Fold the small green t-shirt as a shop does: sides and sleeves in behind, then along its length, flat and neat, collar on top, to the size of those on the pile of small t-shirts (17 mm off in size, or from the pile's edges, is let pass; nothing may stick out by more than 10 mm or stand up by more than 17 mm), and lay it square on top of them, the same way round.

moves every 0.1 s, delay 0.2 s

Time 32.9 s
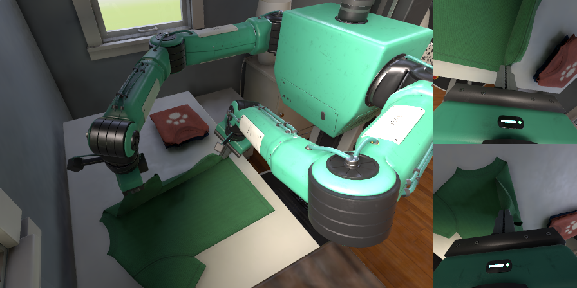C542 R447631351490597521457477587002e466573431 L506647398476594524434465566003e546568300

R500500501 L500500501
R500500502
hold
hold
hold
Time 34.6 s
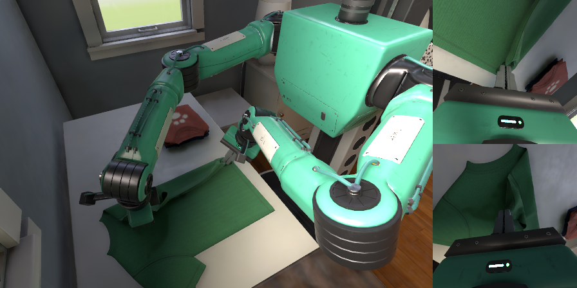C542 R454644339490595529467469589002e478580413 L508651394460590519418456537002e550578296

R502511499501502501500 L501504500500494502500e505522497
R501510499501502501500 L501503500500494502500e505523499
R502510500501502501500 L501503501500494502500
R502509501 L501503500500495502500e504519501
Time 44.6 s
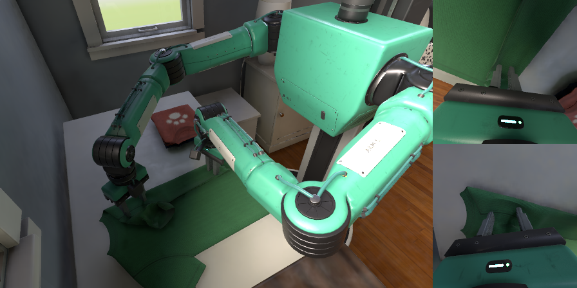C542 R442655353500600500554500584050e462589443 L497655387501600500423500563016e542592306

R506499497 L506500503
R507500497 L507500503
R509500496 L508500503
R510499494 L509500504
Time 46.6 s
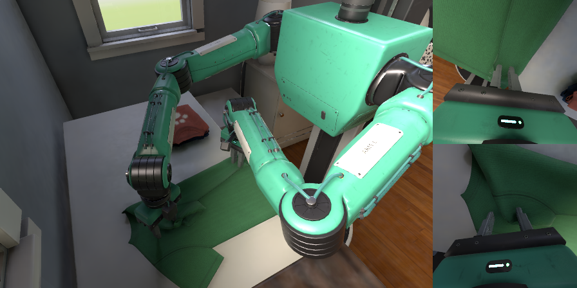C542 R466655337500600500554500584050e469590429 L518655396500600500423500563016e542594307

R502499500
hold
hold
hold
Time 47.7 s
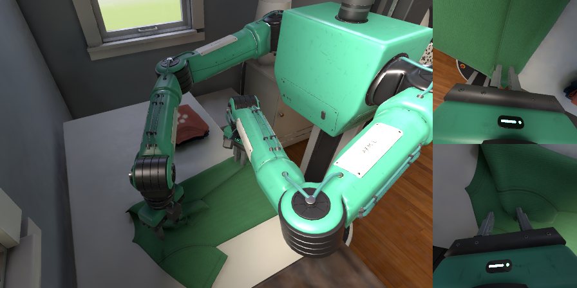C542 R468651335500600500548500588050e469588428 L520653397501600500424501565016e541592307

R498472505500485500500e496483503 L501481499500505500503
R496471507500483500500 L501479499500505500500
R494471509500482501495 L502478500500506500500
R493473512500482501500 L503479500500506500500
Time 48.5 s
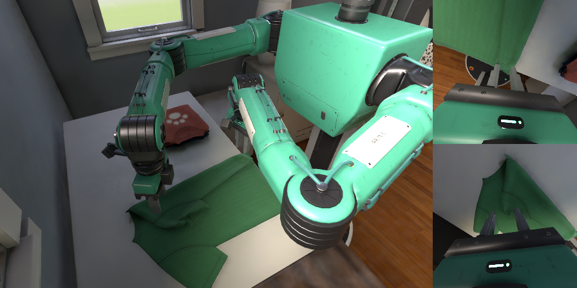C542 R464628342500600499501501600042e463576436 L521636396500600500436500577024e541581305

R486481520501482500497 L504484497499506500503
R486484521501483500500 L504485497500505500500
R486487521500485500500e494492518 L504487497500505500500e503497498
R487489520500487500500 L504489497500505500500e503493497
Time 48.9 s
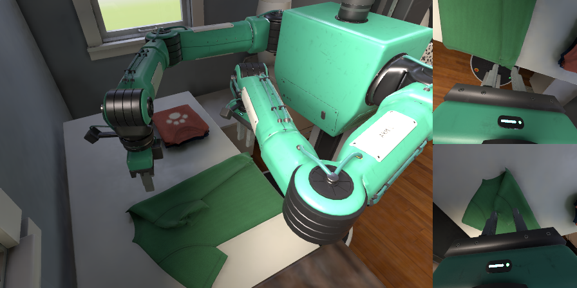C542 R458621349500600499476501597036e461573442 L522629395500600499442501582030e541577305

R488490519500488500497 L504491498500504500504e503493497
R489493516500490500500 L503492498500503500500
R491494512500492500500 L503493499500502500500
R496498507 L502496499500501500500
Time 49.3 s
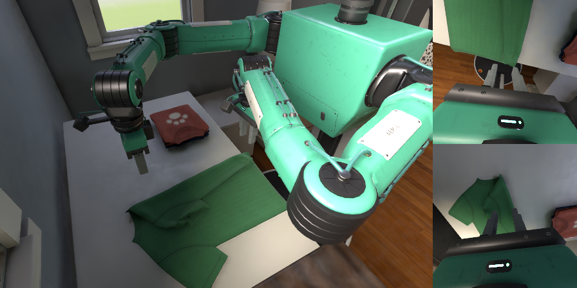C542 R452616358501600500456501590033e458570450 L523624393500600499448501585034e542574303

hold
R501499501500500501500
hold
R501499500500500500500
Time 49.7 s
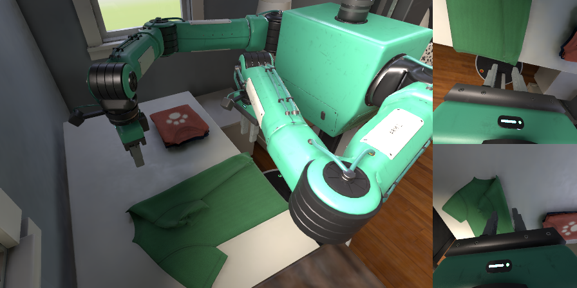C542 R450615361501600500450501586033e457570454 L524622393500600500450500586034e543573303

R501499500
hold
hold
hold
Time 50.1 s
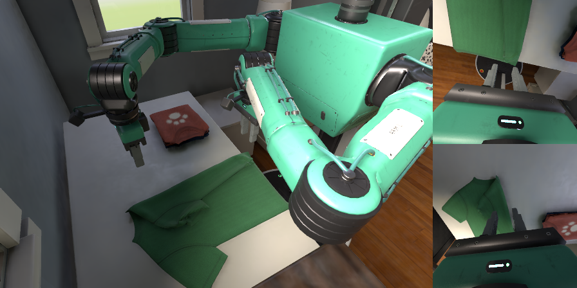C542 R450615361500600500450501586033e457570454 L524622393500600500450500586034e543573303

R501499500 L502499500
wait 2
R502499500
hold
R505500498
R510501493
R517503488500500500504
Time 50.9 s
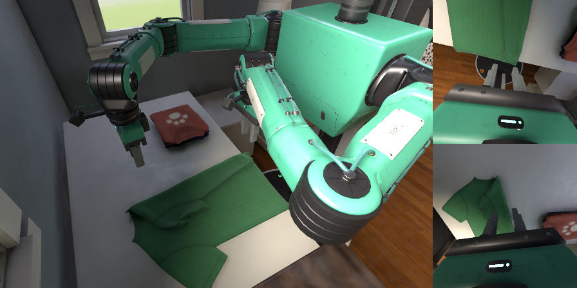C542 R450615361500600500450501586033e457570453 L524622393500600500450500586034e543573303

R521505485 L501500500
R524508484500500500503
R526510483
R526513483500500500504e507504480
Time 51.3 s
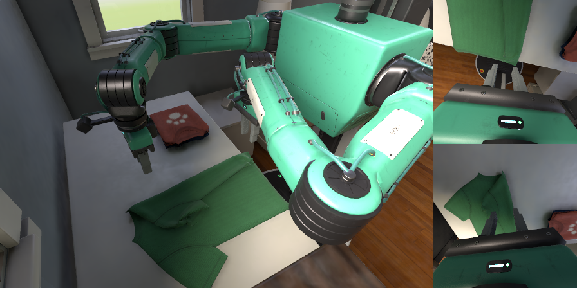C542 R456616356501600500450501586037e458571449 L524622393500600500450500586034e543573303

R525515483
R523517485500500500503
R521520487
R518521489500500500503
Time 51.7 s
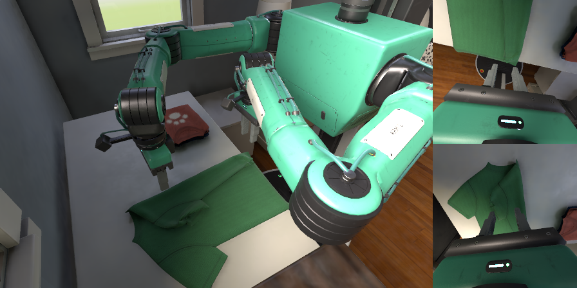C542 R468623347500600500450500586047e462574439 L524622393500600500450501586034e543573303

R516522491
R514522493
R510521495
R508519497500500501504
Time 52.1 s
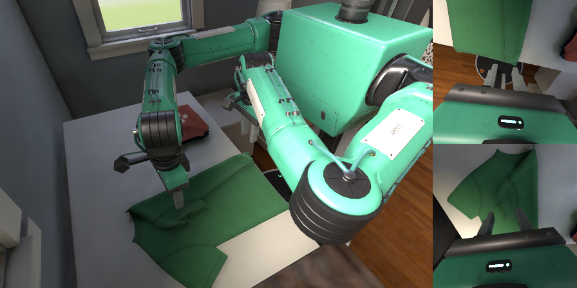C542 R475633343501600500450500586050e464580434 L524622393500600500450500586034e543573303

R505515498
R504510500
R502504501
hold
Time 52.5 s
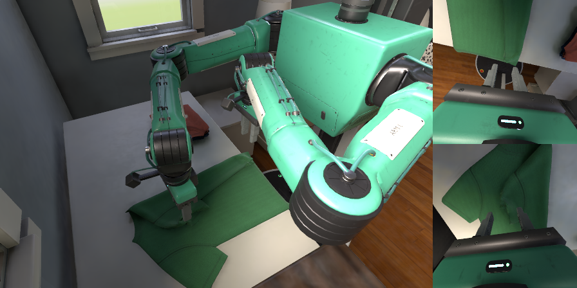C542 R478641341500600501450499586054e465583433 L524622393500600500450500586034e543573303

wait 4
R500499501
hold
hold
hold
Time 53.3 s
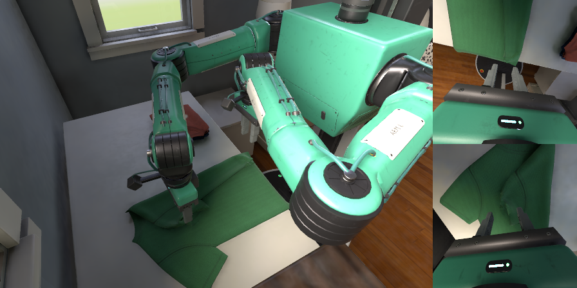C542 R478642341500600500450499586054e466584433 L524622393500600500450500586034e543573303

R500502500499500500497
R499505499
R498507499500500500494e501501499
R498509499500500500487
R498510499
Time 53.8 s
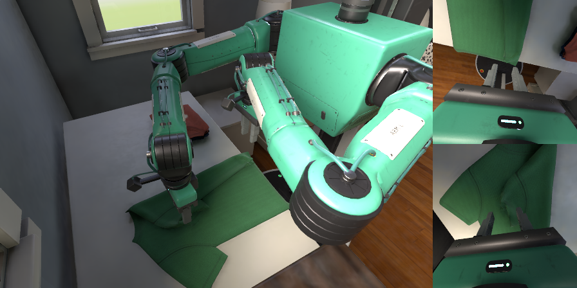C542 R478644341500600500450500586045e466584433 L524622393500600500450500586034e543574303

R498512499
R498512499
R499512499
R500511500
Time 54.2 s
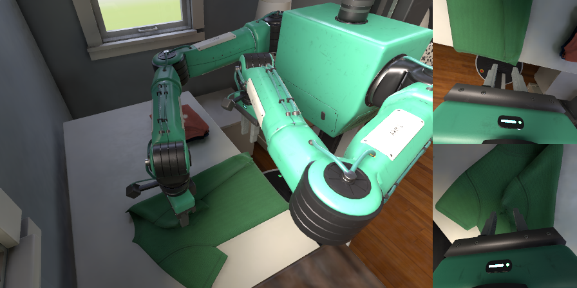C542 R476649340500600500450500586038e466586432 L524622393500600500450500586034e543574303

R500510500
R500508500
R500506500
hold
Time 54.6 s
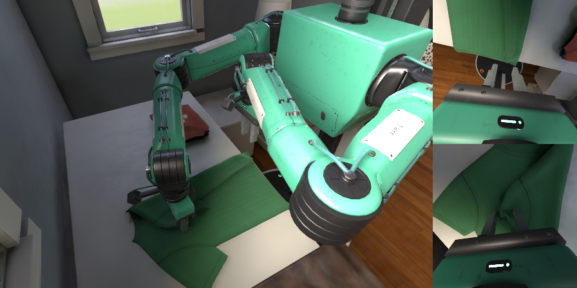C542 R476654339500600500450500586038e467589432 L524622393500600500450500586034e543574303

R501500501
R501499501500500499490
hold
hold
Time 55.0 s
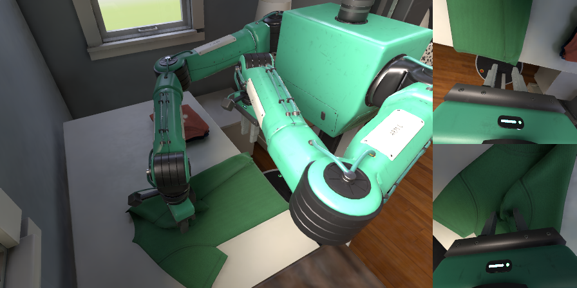C542 R476655339500600500450500586028e467590432 L524622393500600500450500586034e543574303

hold
R500499501499500501490
hold
R501499501500500500500
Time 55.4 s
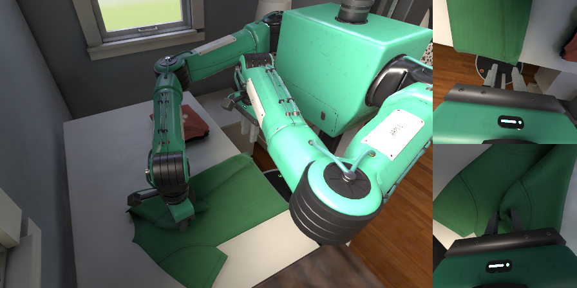C542 R476655339501600500450501586019e467590432 L524622393500600500450500586034e543574303

hold
hold
R501499501500500500492
hold
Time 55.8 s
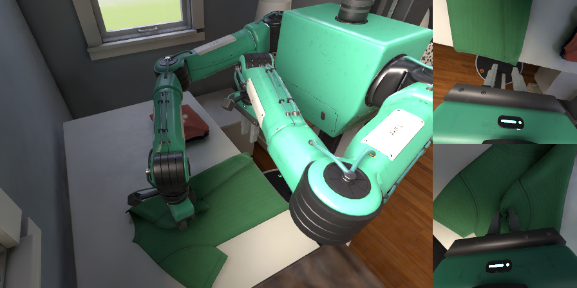C542 R476655339500600500450501586018e467590432 L524622393500600500450500586034e543574303

hold
R500499500
R500499500500500500495
R501499501500500500495
R501499501
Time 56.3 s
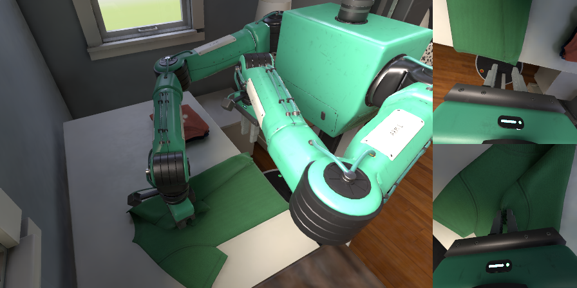C542 R476655339501600500450501586004e467590432 L524622393500600500450500586034e543574303

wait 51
R500496501
R499493502499500500500
R498490503
R498490503498500500500
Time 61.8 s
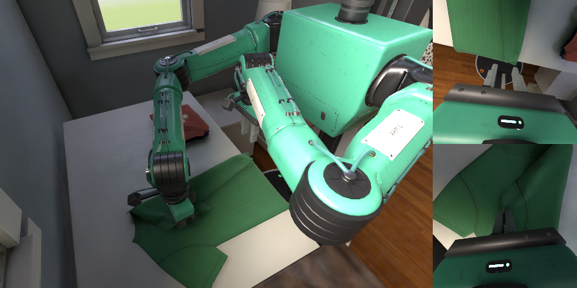C542 R476654340501600500450501586004e467590432 L524622393500600500450500586034e543574303

R498489503498500499500
R497488504
R497486504498500499500e496493506
R497485504497500498500e495493508
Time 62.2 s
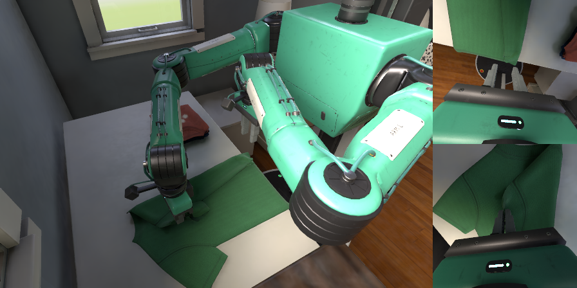C542 R474650341501600497450503586004e465588435 L524622393500600500450500586034e543574303

R496485505
R495485507498500499500
R495484507497500498500
R493484509496500498500
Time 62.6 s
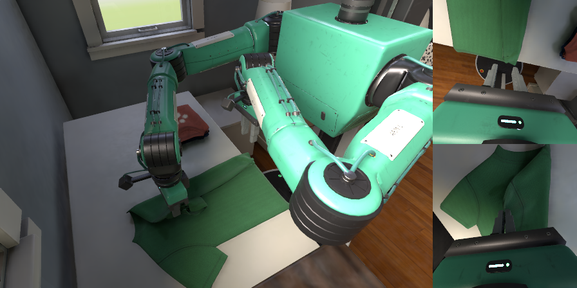C542 R473645342503600494450506586004e463586438 L524622393500600500450500586034e543574303

R492485510496500498500
R492485511496500498500
R491486512496500497500
R490487513496500497500
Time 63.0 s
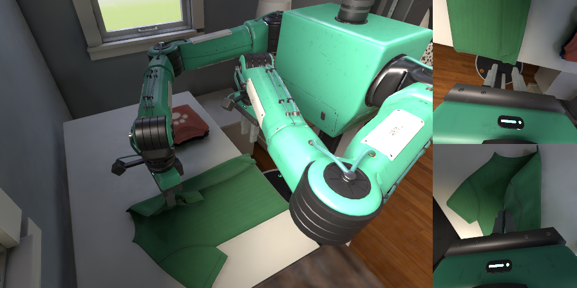C542 R469638346506599488450513586004e460584447 L524622393500600500450500586034e543574303

R489489515496500497500
R489490515495500497500
R488492516495500497500e495501524
R488494517495500497500e496503525
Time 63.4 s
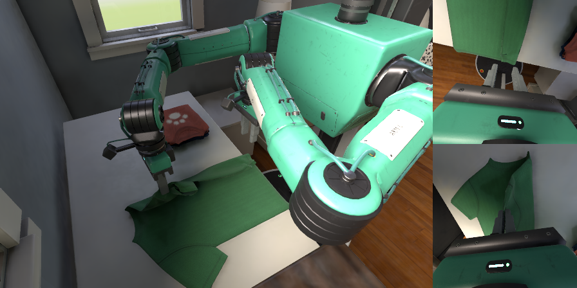C542 R465632352511598482451521585004e457585456 L524622393500600500450500586034e543574303

R488496517494500497500e496504525
R488498517494500497500e497507525
R487498517495500497500
R487500517495500496500
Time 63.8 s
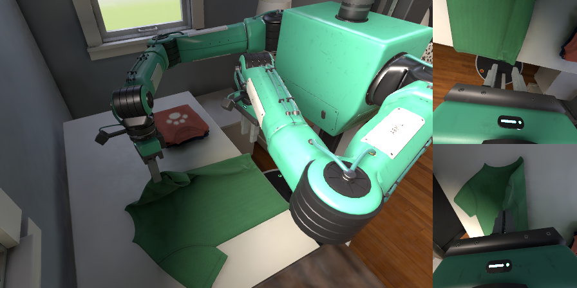C542 R459631359515595474452530582004e455586468 L524623393500600500450500586034e543574303

R488502517495500496500
R488502516494500497500
R489503516495500497500
R490504515495500498500
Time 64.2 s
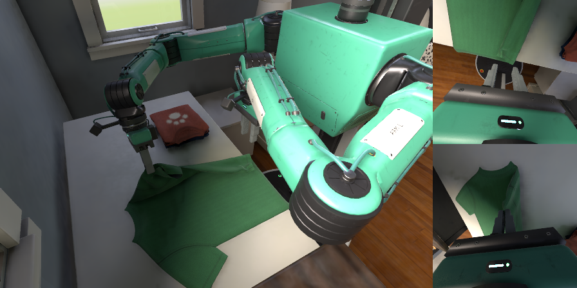C542 R453631367520592466454539579004e455590478 L524622393500600500450500586034e543574303

R490505514495500498500
R491506514496500497500
R492506513496500497500
R492507512497500498500
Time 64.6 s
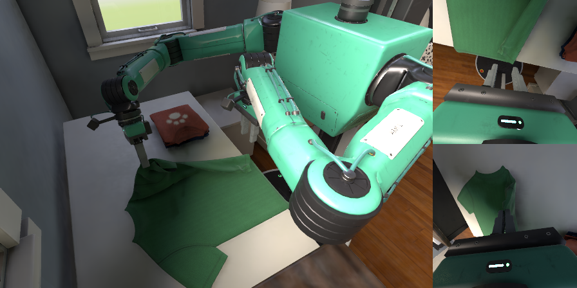C542 R449633373523589460455546577004e456593485 L524622393500600500450500586034e543574303

R493507511497500499500e502504511
R494507510497500499500e502504510
R495507509497500498500e503506509
R495507508497500498500
